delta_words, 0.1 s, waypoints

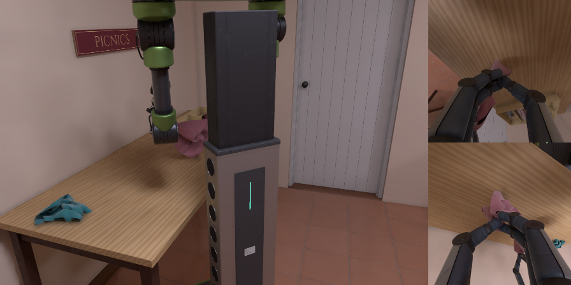R -37 459 1744, -35 94 2, 15 8 -99, 0, tips 0 -6 143, 12 5 145, -12 5 145. L -271 477 1640, 16 96 23, -66 -7 74, 0, tips 0 7 145, 12 -4 147, -12 0 144. Base. Camera 726, -1 34 94, 100 3 0

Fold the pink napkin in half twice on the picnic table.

R left 15 up 58 away 2 tipaway 0 open 1t500509496i500492496m500493497 L left 28 up 68 near 5 tipaway 0t500487494i500513494m500506497 B500501499
